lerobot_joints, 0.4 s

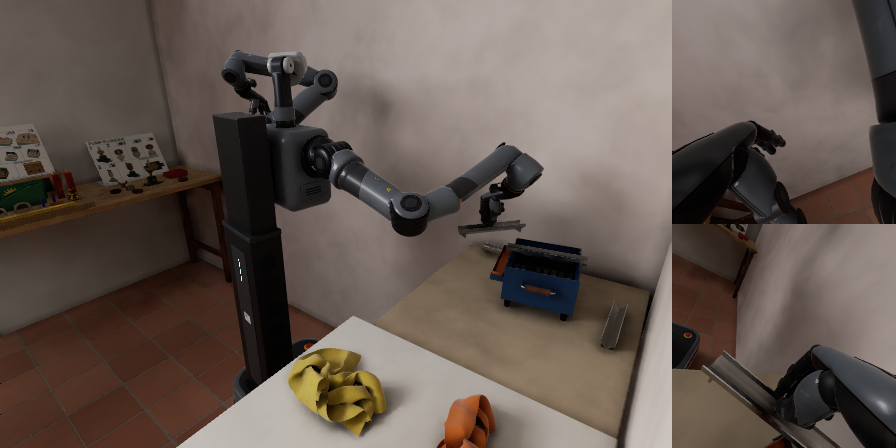R joints 1 67 21 91 102 -95 -63, 456 -509 958, 1 2 -100, 44 90 3, 0, tips 16 41 123, 24 54 124, 6 54 124, -13 42 57. L joints 124 7 53 136 -119 -115 -105, 143 355 1238, 0 1 -100, -92 -38 0, 96, tips 17 13 122, 29 -106 123, 6 -107 125, -18 -107 121. Torso joints 637. Base. Camera -605 -1108 1424, 56 74 -37, 79 -62 -4
{"right_j1.pos": 0.8, "right_j2.pos": 66.6, "right_j3.pos": 21.3, "right_j4.pos": 90.8, "right_j5.pos": 101.7, "right_j6.pos": -95.3, "right_j7.pos": -63.4, "right_grip.pos": 0, "right_thumb_x.pos": 16.2, "right_thumb_y.pos": 40.7, "right_thumb_z.pos": 122.8, "right_index_x.pos": 24.1, "right_index_y.pos": 54.3, "right_index_z.pos": 124.4, "right_middle_x.pos": 5.6, "right_middle_y.pos": 53.7, "right_middle_z.pos": 124.2, "right_ring_x.pos": -13.5, "right_ring_y.pos": 41.8, "right_ring_z.pos": 57.0, "left_j1.pos": 123.7, "left_j2.pos": 7.2, "left_j3.pos": 53.1, "left_j4.pos": 135.7, "left_j5.pos": -118.6, "left_j6.pos": -114.9, "left_j7.pos": -104.5, "left_grip.pos": 100, "left_thumb_x.pos": 16.8, "left_thumb_y.pos": 12.7, "left_thumb_z.pos": 121.9, "left_index_x.pos": 29.1, "left_index_y.pos": -106.0, "left_index_z.pos": 123.5, "left_middle_x.pos": 5.6, "left_middle_y.pos": -106.9, "left_middle_z.pos": 124.6, "left_ring_x.pos": -18.0, "left_ring_y.pos": -107.0, "left_ring_z.pos": 121.0, "t1.pos": 637.1, "forward.pos": 0.0, "left.pos": 0.0, "turn_left.pos": 0.0}

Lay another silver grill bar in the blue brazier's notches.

{"right_j1.pos": 10.4, "right_j2.pos": 69.3, "right_j3.pos": 16.9, "right_j4.pos": 78.1, "right_j5.pos": 95.5, "right_j6.pos": -89.6, "right_j7.pos": -55.3, "right_grip.pos": 0, "right_thumb_x.pos": 21.6, "right_thumb_y.pos": 71.4, "right_thumb_z.pos": 106.9, "right_index_x.pos": 23.1, "right_index_y.pos": 37.3, "right_index_z.pos": 116.4, "right_middle_x.pos": 5.6, "right_middle_y.pos": 39.0, "right_middle_z.pos": 115.7, "right_ring_x.pos": -13.2, "right_ring_y.pos": 41.0, "right_ring_z.pos": 57.4, "left_j1.pos": 123.7, "left_j2.pos": 7.2, "left_j3.pos": 53.1, "left_j4.pos": 135.7, "left_j5.pos": -118.6, "left_j6.pos": -114.9, "left_j7.pos": -104.6, "left_grip.pos": 100, "left_thumb_x.pos": 16.9, "left_thumb_y.pos": 12.6, "left_thumb_z.pos": 122.0, "left_index_x.pos": 29.1, "left_index_y.pos": -106.0, "left_index_z.pos": 123.5, "left_middle_x.pos": 5.6, "left_middle_y.pos": -106.9, "left_middle_z.pos": 124.6, "left_ring_x.pos": -18.0, "left_ring_y.pos": -107.0, "left_ring_z.pos": 121.0, "t1.pos": 637.1, "forward.pos": 0.0, "left.pos": 0.0, "turn_left.pos": 0.0}
